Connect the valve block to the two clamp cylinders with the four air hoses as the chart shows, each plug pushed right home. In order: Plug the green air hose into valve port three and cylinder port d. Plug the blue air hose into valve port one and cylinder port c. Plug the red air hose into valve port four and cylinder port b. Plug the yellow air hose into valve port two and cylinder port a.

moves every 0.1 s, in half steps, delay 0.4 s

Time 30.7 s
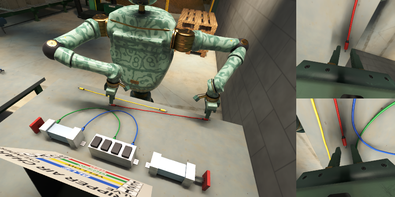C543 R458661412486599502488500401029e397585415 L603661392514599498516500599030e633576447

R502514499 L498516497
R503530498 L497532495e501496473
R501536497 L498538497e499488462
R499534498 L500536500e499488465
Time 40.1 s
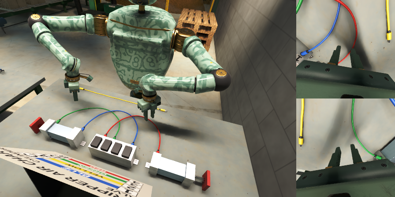C543 R403654410487599495534500406029e363570463 L514654378509599489580500561030e578585372

R425508587500534500500 L486508566500466500500e455522496
R425506587503534501500 L488508565500468500500e451510494
R430506579503534501500e532506593 L489506560502468499500e453506495
R439506568501532502500e531500573 L491504552503468501500e460506497
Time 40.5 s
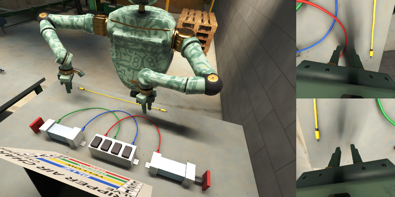C543 R387655428486599498510500400029e362575491 L511656392511599491562501578030e571591371

R453504552501528502500e526502555 L493502540501472502500e468504499
R468500535501522502500 L496502527500478500500
R484500520 L497500514
R495500508500504500500 L499500506500496500500
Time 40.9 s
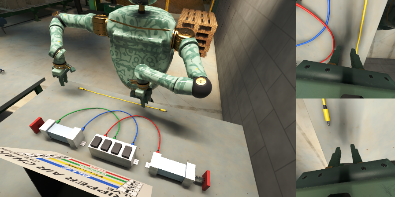C543 R372657445487599502484500401029e368577513 L508657405513599494541500591030e561593370

R500500500
hold
hold
hold
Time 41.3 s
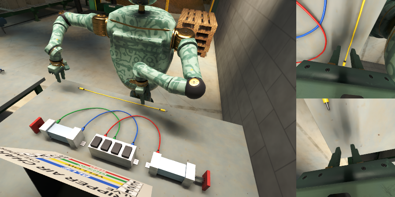C543 R366657452487599504472500404029e371578518 L507657410513599496529500596030e558594370

hold
R502500499
hold
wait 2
B500503500
